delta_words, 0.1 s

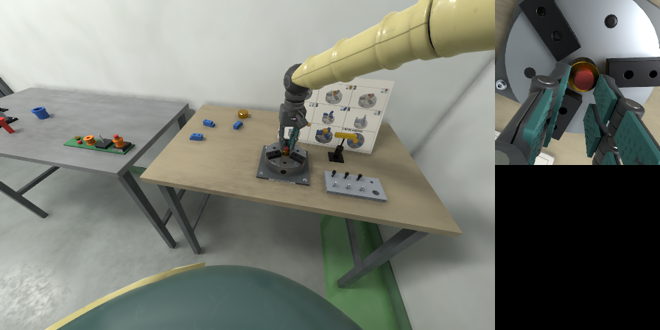R 153 419 562, 0 100 0, -100 0 1, 26. Base. Head 44 44. Camera 522, 0 69 72, 100 0 0

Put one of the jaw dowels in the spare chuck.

R right 17 up 14 near 15 tipaway 0
